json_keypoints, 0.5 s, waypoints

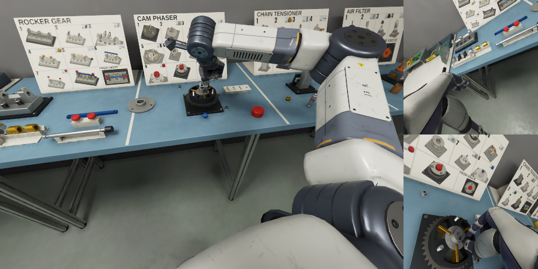R 584 -339 87, 5 -4 -100, 66 -75 6, 0, tips 16 38 124, 17 56 125, 6 45 63, -10 43 56, -22 42 51. L 400 400 164, 0 0 -100, -100 0 0, 96, tips 15 12 123, 21 -106 124, 4 -106 125, -13 -107 122, -28 -104 102. Base. Head -31 46. Camera 119 -41 385, 60 -35 -72, -51 -86 0
{"right": {"points": [578.1, -334.5, 207.2, 577.0, -331.3, 86.8, 590.2, -346.4, 87.9], "thumb": [15.7, 38.0, 124.0], "index": [17.0, 56.0, 125.1], "middle": [6.3, 45.4, 62.5], "ring": [-9.9, 43.0, 56.2], "little": [-21.8, 41.9, 51.0]}, "left": {"points": [399.6, 400.2, 284.3, 341.5, 400.0, 164.4, 457.5, 400.2, 164.3], "thumb": [15.1, 12.0, 123.1], "index": [21.1, -105.7, 124.2], "middle": [4.0, -106.2, 125.3], "ring": [-12.5, -106.9, 121.5], "little": [-28.1, -104.4, 102.2]}, "base": [0.0, 0.0, 0.000], "head": [-0.532, 0.801]}

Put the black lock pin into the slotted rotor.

{"right": {"points": [578.1, -334.5, 203.2, 577.0, -331.3, 82.8, 590.3, -346.5, 84.0], "thumb": [18.1, 48.0, 120.9], "index": [18.0, 47.6, 121.9], "middle": [6.2, 44.6, 63.2], "ring": [-9.9, 43.4, 56.1], "little": [-21.1, 41.0, 50.9]}, "left": {"points": [399.4, 399.9, 284.9, 341.3, 399.7, 165.0, 457.3, 399.8, 164.9]}, "head": [-0.525, 0.802]}
